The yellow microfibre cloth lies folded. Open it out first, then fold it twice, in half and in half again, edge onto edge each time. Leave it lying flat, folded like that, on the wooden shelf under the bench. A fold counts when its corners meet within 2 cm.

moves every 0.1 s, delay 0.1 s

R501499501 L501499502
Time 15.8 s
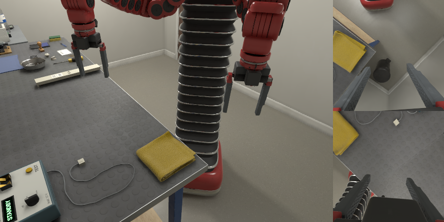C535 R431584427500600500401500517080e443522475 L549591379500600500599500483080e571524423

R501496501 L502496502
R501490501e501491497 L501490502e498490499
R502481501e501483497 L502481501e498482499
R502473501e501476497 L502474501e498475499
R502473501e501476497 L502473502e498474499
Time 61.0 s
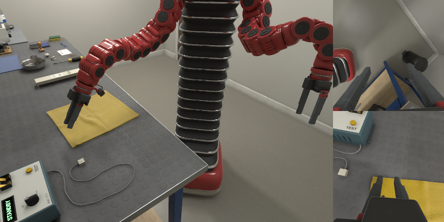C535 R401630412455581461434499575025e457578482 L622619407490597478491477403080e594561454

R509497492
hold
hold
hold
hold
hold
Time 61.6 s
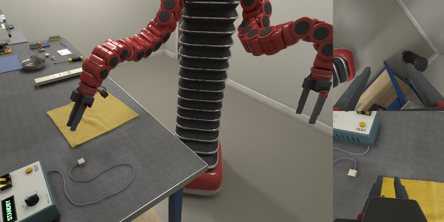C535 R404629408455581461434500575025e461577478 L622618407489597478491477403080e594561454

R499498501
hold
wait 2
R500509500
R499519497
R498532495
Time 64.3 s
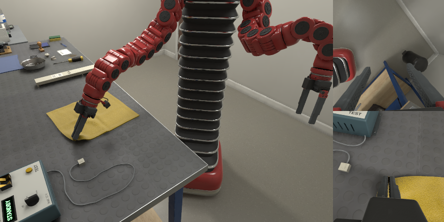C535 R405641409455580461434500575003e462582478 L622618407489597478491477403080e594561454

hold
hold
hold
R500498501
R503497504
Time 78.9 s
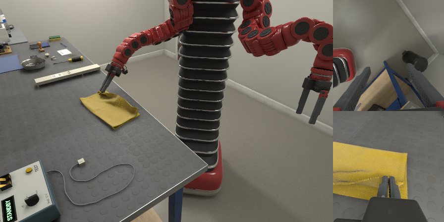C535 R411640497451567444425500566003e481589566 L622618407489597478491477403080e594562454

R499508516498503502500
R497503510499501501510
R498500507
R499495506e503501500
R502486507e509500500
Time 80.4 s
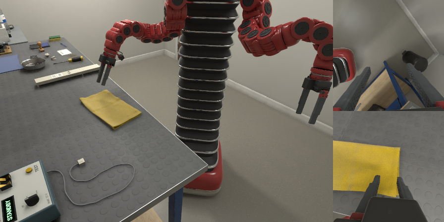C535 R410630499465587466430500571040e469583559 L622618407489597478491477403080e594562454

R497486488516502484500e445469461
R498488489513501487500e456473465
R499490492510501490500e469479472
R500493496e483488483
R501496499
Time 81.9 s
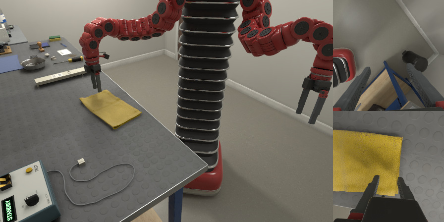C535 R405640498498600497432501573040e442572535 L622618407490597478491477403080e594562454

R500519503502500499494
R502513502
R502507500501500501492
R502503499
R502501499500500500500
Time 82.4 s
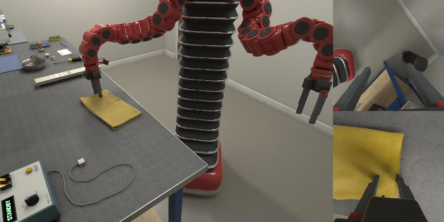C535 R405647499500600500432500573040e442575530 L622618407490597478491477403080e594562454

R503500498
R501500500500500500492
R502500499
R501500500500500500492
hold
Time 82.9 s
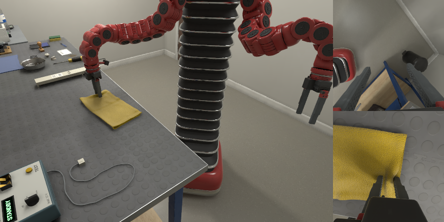C535 R406647498501600500432500573018e442576530 L622618407489597478491477403080e594562454

R501500500500500500493
hold
R501498499500500501496
R503492498499500502500
R504485496499500503497
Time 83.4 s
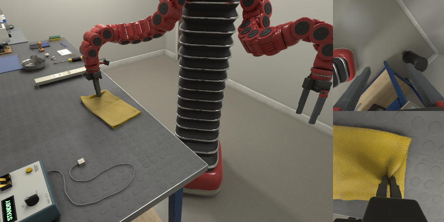C535 R406647497500600500432500573006e442576530 L622618407489597478491477403080e594562454

R506476495498500505500
R506472495498500505500
R506473495498500505500
R505478496498500503500
R503487498
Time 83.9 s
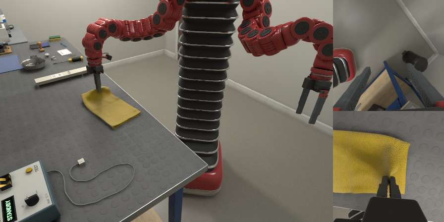C535 R408637495493600498432497573004e444573534 L622618407490597478491477403080e594562454

hold
hold
hold
R499503502
R497508504500500501500
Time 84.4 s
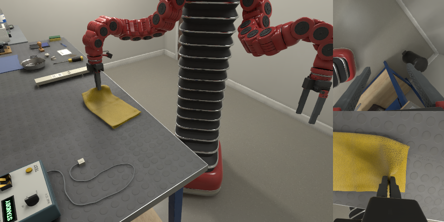C535 R408636494493600497432497573004e444572535 L622618407490597478491477403080e594562454

R495516507
R494521508
R494522508
R496520507500500500510
R496513506500500501507
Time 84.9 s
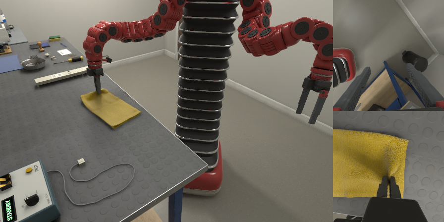C535 R406643497493600497432497573004e445575535 L622618407490597478491477403080e594562454

R496507506500500500518
R496502507
R496499507500500500519
R496499506
R496498506500500501510
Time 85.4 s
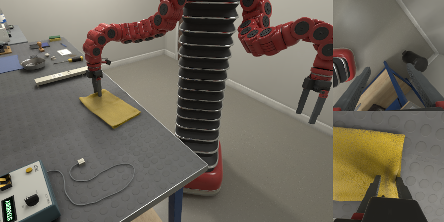C535 R404646499493600497432497573034e445576535 L622618407489597478491477403080e594562454

R496497506
R497493505
R498486503
R500479501
R502478500
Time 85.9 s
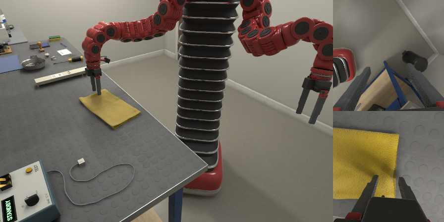C535 R402643501492600497432497573045e444575537 L622618407490597478491477403080e594562454

R502482500
R501488500
hold
hold
hold
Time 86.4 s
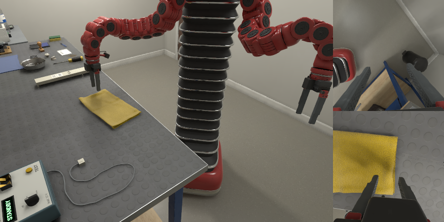C535 R403638500492600497432497573045e443572537 L622618407490597478491477403080e594562454

R504505497501500497496
R506511494502499494500
R508517493502499493500
R507519494502500494500
R505519497
R503516499501500498492
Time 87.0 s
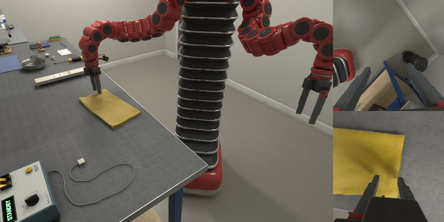C535 R405643498499600499432500573041e442574532 L622618407490597478491477403080e594562454

R502511501
R502505500500500500492
R502502499
R502501500500500501492
R502501499
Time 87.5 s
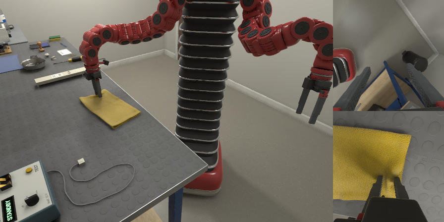C535 R406647497501600500432501573019e442576530 L622618407489597478491477403080e594562454

R502501500500500500493
R502501499
R501501499500500500496
R502501499
R502501499499500500497
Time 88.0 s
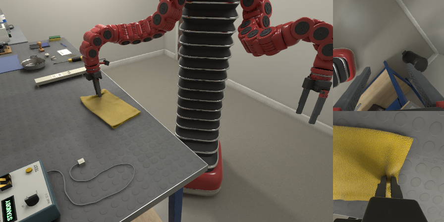C535 R406647497500600500432500573009e443576529 L622618407489597478491477403080e594562454

R502501499
R502499498499500500500
R504493497499500501500
R505485496499500503497
R506476495498500505500
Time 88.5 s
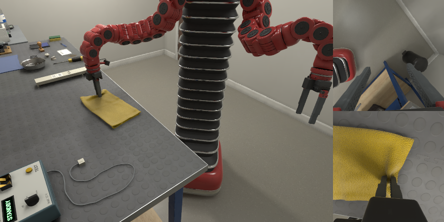C535 R407647496500600500432500573008e443576530 L622618407490597478491477403080e594562454

R507471495498500505500
R506472495497500505500
R504478496
R502487498499500502500
hold
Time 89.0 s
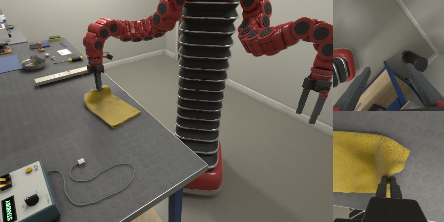C535 R409636494493600497432497573007e445573534 L622618407489597478491477403080e594562454

hold
hold
R502497500498500503500e503497506
R504496498496499506500
R506494496494499512500
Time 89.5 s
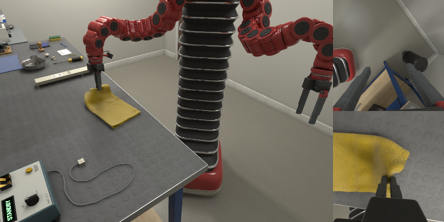C535 R409635493492600497432497573007e445572534 L622618407490597478491477403080e594562454

R509493494492499515500
R511492492491499518500e529509523
R511491490490498518500e532513521
R509493492492498515500e529513516
R506493494493499511500
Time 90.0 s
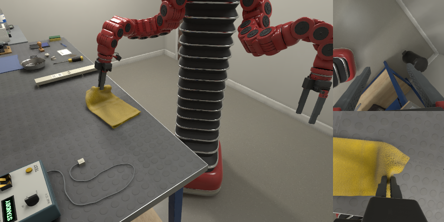C535 R413632490470594486432489573007e455574544 L622618407490597478491477403080e594562454

R504496497496499506500
hold
hold
hold
hold
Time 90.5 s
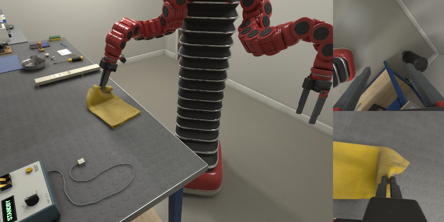C535 R414631488461590480432487572007e460576547 L622618407489597478491477403080e594562454

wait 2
Re502505497
R500499501500500501500e507513494
Re512520489
Re514523485
Re515522483
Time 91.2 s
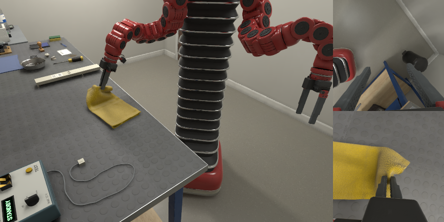C535 R414631488461590480432486572007e462579546 L622618407490597478491477403080e594562454

Re515520482
Re515518480
Re515516479
Re515514478
Re515511478
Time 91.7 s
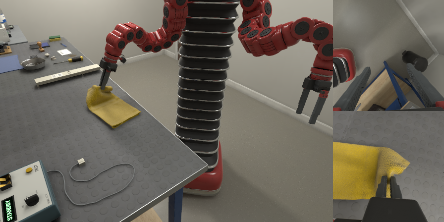C535 R414631488461590480432486572007e470589536 L622618407490597478491477403080e594562454

Re515509477
Re513507478
hold
hold
hold
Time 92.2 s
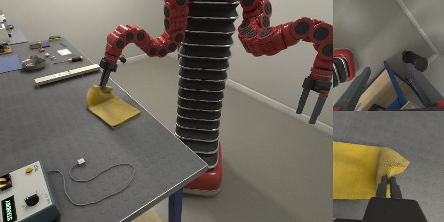C535 R414631488461590480432486572007e475592529 L622619407489597478491477403080e594562454

hold
Re503501494
Re507502487
Re510503480
Re511502478
Re511501477
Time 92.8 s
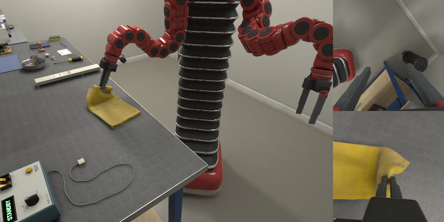C535 R414631488461590480432486572007e477593526 L622618407489597478491477403080e594562454

Re511499477
R500499501e511498477
Re510496477
Re510495476
Re510493476
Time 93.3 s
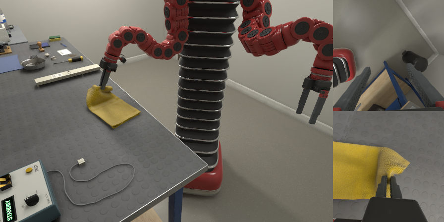C535 R414631488461590480432487572007e482592516 L622618407489597478491477403080e594562454

Re509492476
Re509491477
Re508489477
Re507488477
Re507486478
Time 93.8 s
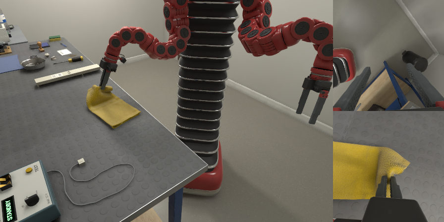C535 R414631488461590480432486572007e486589506 L622618407489597478491477403080e594562454

Re506484478
Re506482479
Re505480479
Re504480481
Re503478482
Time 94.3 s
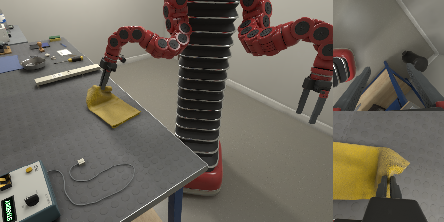C535 R414631488461590480432486572007e488582496 L622618407489597478491477403080e594562454

R501498500e504478484
R505495496503500502500e511489489
R509491491507501505500e521502493
R517485484512501508500
R522481479516502511500
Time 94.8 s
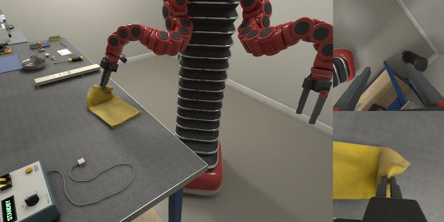C535 R415630487459590483433483572007e492575490 L622618407490597478491477403080e594562454

R526480474518501512500e548498484
R527482472519501513500
R529491469519501514500
R532501468519502513500
R533508467518503513500
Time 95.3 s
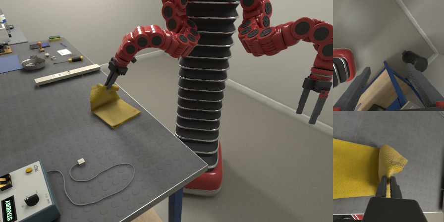C535 R426623475444583507439454565007e511577485 L622619407489597478491477403080e594562454

R532511468517503512500
R529514470515503511500
R527518474512502508500
R524522478510502506500
R522523479508502505500
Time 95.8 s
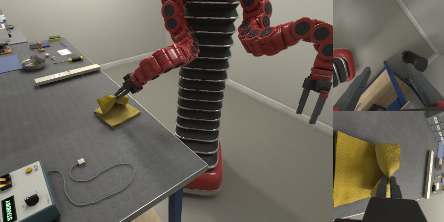C535 R440628461432567529452429552007e518586480 L622619407489597478491477403080e594562454

R521525480507502504500
R519524481506502503505
R515519485505502502500
R510513490504501502511
R506507497
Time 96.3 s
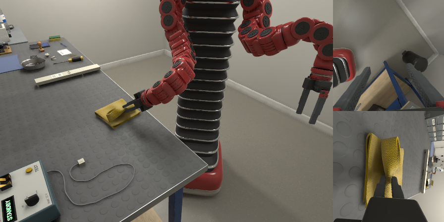C535 R449639451428558538459420544013e515587471 L622619407489597478491477403080e594562454

R503503499500500500509
R504499498
R505494495
R509486491
R512480488
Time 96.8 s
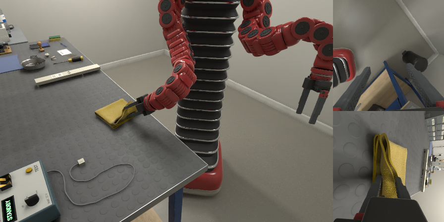C535 R451640450428556540461419543030e514586468 L622618407489597478491477403080e594562454

R512477488498500498500
R508479492496500495505
R499483501491500491500
R491486510488500487508
R485488516485501485500e504490520
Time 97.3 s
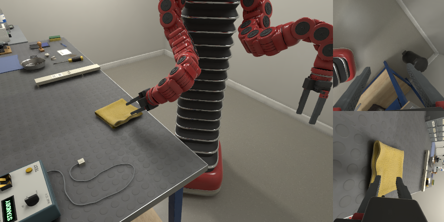C535 R455632445431562536456423547035e518581467 L622619407489597478491477403080e594562454

R483488517484500485504e500485517
R482488518484501485500
R482488518484500485504
R482488517484501485500
R483488517484500485503
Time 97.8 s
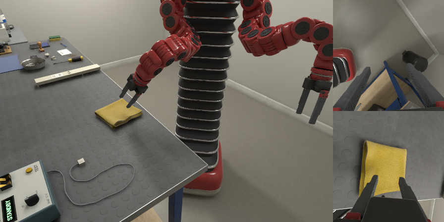C535 R447626453450585517440452564046e517573475 L622619407489597478491477403080e594562454

R483488517484500484500e476481503
R484488517484500484505e470483502
R484487516484501484500e463487501
R485487514485501485500e461489502
R487489513488500487500e463490502
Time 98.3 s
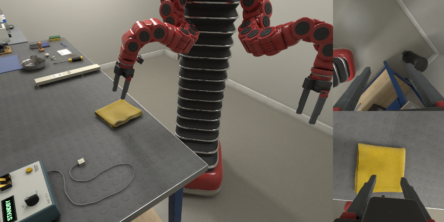C535 R441622459470595496433481572054e508566476 L622618407489597478491477403080e594562454

R490491509491500491500
R495494506495500495500
hold
hold
hold
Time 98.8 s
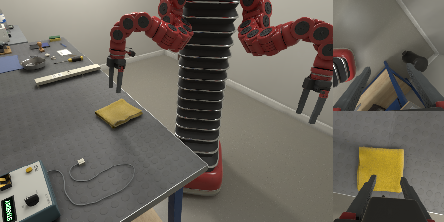C535 R437619463482597483432500573054e497563477 L622618407489597478491477403080e594562454

hold
R500501499500496499500
R499503496501491499500
R499505492502485500500
R499506489503481500500
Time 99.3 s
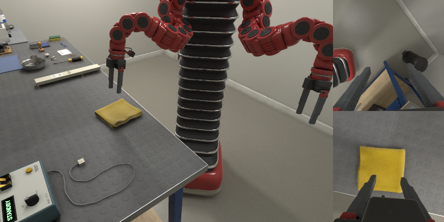C535 R437620462484597483428500569054e495564477 L622618407489597478491477403080e594562454

R499507488504478500500
R499508488504477500497
R499508488503477500500
R498507488503478500500
R499507488503478500500
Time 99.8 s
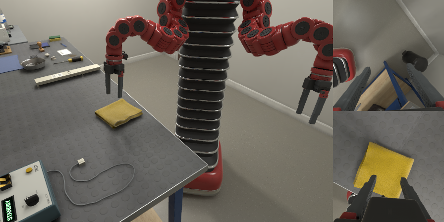C535 R437623456489598485411497545051e491566477 L622618407489597478491477403080e594562454

R499507488503477500500e489501496
R499507489503477500500e490497495
R498507489503478500500e489497495
R499508488503478500500e489498496
R499508489503478500497e488500497
